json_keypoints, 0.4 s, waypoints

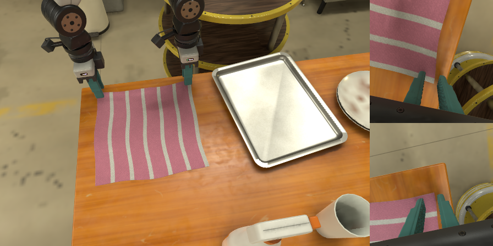R 420 -504 25, 3 0 -100, -100 -2 -3, 25. L 412 -228 24, 3 0 -100, -100 -2 -3, 25. Camera 945 -308 654, -50 6 -86, 15 99 -1
{"right": {"points": [415.8, -504.2, 144.8, 442.0, -503.8, 25.5, 397.1, -504.9, 24.1]}, "left": {"points": [408.7, -228.5, 144.0, 389.5, -228.6, 23.4, 434.4, -227.5, 24.7]}}

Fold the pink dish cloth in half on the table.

{"right": {"points": [416.5, -502.6, 129.9, 442.8, -502.2, 10.7, 397.9, -503.3, 9.2]}, "left": {"points": [410.3, -227.4, 129.3, 391.2, -227.6, 8.7, 436.2, -226.5, 10.0]}}
